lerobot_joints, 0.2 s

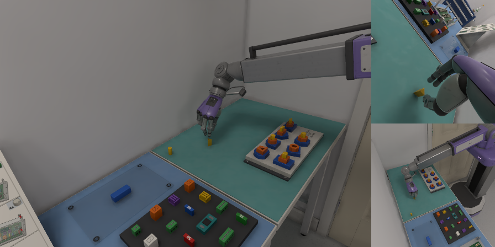R joints 2 75 285 38 -80 -114, 779 85 808, 12 2 -99, -19 98 0, 26, tips 15 27 121, 23 68 123, 6 68 123, -9 31 78, -18 32 70. Torso joints 706. Base. Camera 280 704 1272, 63 -62 -47, -72 -69 -6
{"j1.pos": 2.1, "j2.pos": 75.2, "j3.pos": 284.9, "j4.pos": 38.2, "j5.pos": -80.5, "j6.pos": -113.9, "grip.pos": 28, "thumb_x.pos": 15.0, "thumb_y.pos": 27.1, "thumb_z.pos": 121.5, "index_x.pos": 23.5, "index_y.pos": 68.2, "index_z.pos": 123.1, "middle_x.pos": 6.2, "middle_y.pos": 68.1, "middle_z.pos": 122.8, "ring_x.pos": -8.5, "ring_y.pos": 31.2, "ring_z.pos": 78.0, "little_x.pos": -18.1, "little_y.pos": 31.9, "little_z.pos": 69.9, "t1.pos": 705.7, "forward.pos": 0.0, "left.pos": 0.0, "turn_left.pos": 0.0}

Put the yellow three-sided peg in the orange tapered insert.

{"j1.pos": 1.9, "j2.pos": 74.2, "j3.pos": 289.1, "j4.pos": 38.4, "j5.pos": -79.2, "j6.pos": -115.1, "grip.pos": 28, "thumb_x.pos": 15.1, "thumb_y.pos": 26.8, "thumb_z.pos": 121.4, "index_x.pos": 23.7, "index_y.pos": 68.2, "index_z.pos": 122.5, "middle_x.pos": 6.2, "middle_y.pos": 68.4, "middle_z.pos": 122.4, "ring_x.pos": -8.8, "ring_y.pos": 30.9, "ring_z.pos": 77.3, "little_x.pos": -17.6, "little_y.pos": 32.7, "little_z.pos": 70.7, "t1.pos": 705.8, "forward.pos": 0.0, "left.pos": -0.2, "turn_left.pos": 0.0}
